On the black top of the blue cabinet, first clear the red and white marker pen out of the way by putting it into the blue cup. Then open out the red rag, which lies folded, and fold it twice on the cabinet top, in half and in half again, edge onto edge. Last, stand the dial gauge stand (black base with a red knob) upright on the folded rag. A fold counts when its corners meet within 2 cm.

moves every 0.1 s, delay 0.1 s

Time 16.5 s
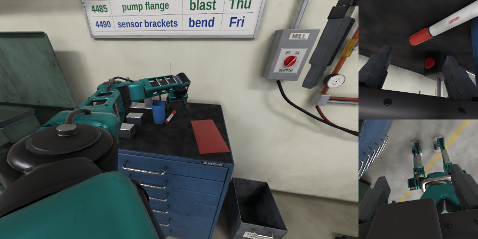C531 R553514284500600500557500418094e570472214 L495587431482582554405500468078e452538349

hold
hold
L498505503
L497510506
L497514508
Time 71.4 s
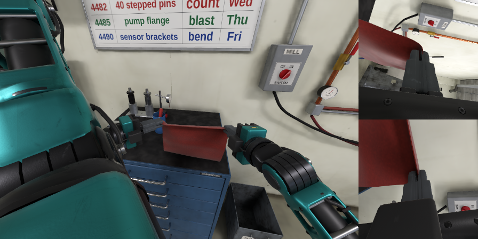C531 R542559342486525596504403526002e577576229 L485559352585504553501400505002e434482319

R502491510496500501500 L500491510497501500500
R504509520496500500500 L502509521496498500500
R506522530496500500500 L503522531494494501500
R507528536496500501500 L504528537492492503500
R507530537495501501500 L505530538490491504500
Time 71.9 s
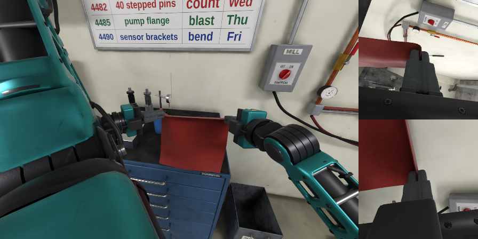C531 R543561352485532593505406533002e575569237 L487561361583509554502401513002e435484322

R507530535494501501500 L505530536489490504500
R505526530494500501500 L503526530490491503500
R504520522495500500500 L502520523492493503500
R503511512 L501512512495496502500
hold
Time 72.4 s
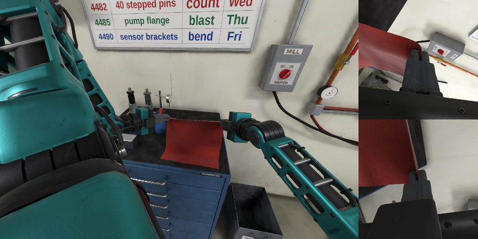C531 R546574368485541590507410543002e566561246 L489573377574523563505405530002e434490327

R501501500 L500500500
hold
hold
hold
hold
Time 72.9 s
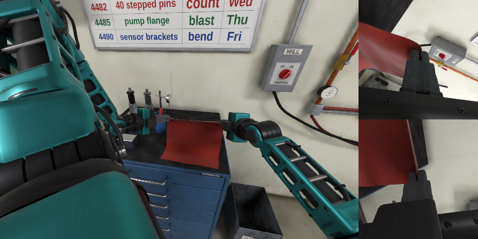C531 R546574368485541590507410542002e566561246 L489574378574524563505405530002e434490327

hold
R500502500 L500502500500499500500
R500509500e503497500 L500510502499497501500
R500518500e504498499 L500518503497494503500
R501527499 L500527503496492504500e501516512
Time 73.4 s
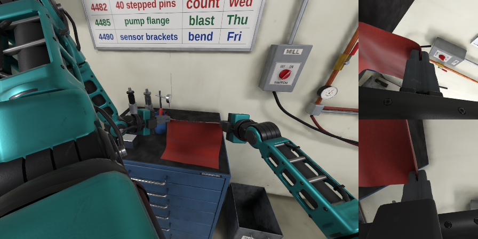C531 R546577368485541590507410542002e567561246 L489577378571526565505405531002e434493329

R500532496 L500532500496490504500
R498531491501500500500 L498531495498491504500
R496527486503500500500 L497527490499492503500
R495521484503500500500 L496521487500494502500
R496515485502500500500 L496514487501497502500
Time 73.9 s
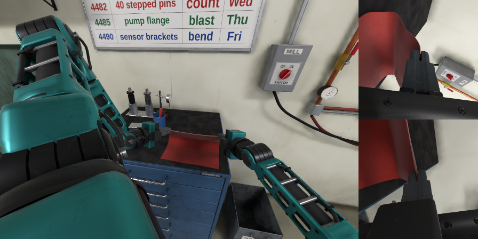C531 R545593363486539591507409540002e567572240 L489592376558533574506407537002e432505336

R497507491501500500500 L498507492
R499502497
hold
L500500500
hold
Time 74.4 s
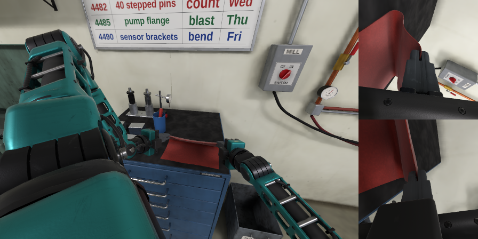C531 R544595360486537592507408539002e567575238 L488595373557533575507407536002e432508336

hold
hold
hold
hold
hold
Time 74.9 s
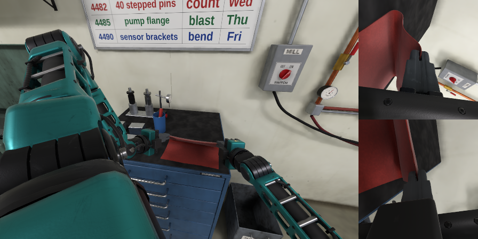C531 R544595360486537592507408539002e567575238 L488595373557533575507407536002e432508336

R500501499 L500501499500499500500
R498504496501500500500 L498504495
R497509491502500499500 L497509491501498500500
R495513487503500499500 L496514486501498501500
R495517485503500500500 L495516484501498501500
